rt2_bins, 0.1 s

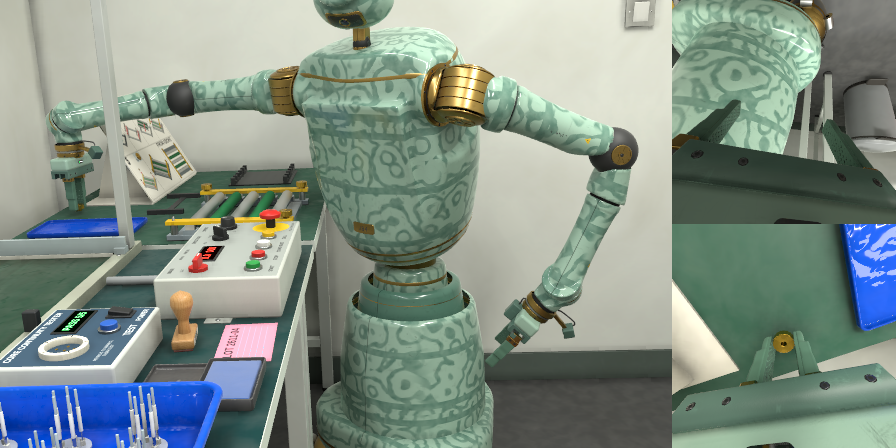R 493 -655 788, 0 0 -100, 87 50 0, 26. L 28 258 485, 23 -59 -78, 93 37 -1, 110. Base. Camera 1315 1020 1165, -70 -67 -25, -68 73 -4

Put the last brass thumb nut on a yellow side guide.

0 128 128 141 128 128 128 216 128 128 128 128 128 128 0 128 128 128
